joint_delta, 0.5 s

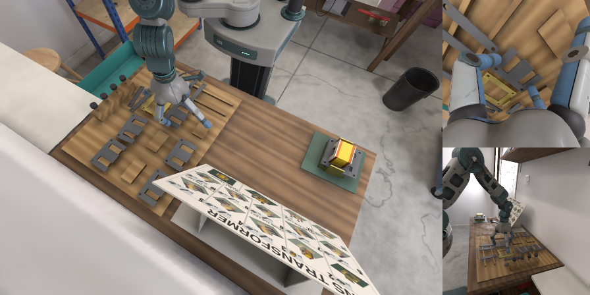R joints 58 -81 28 113 0 39 23, 484 3 36, 0 0 -100, 100 0 0, 83, tips 0 -51 157, 124 0 138, 0 51 157, -124 0 138. Torso joints 590. Base. Camera 758 335 617, -37 -21 -91, -51 86 1

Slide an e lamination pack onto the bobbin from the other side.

R500500501500499499499479t500499500i500500500m500488500r500500499 B500500500
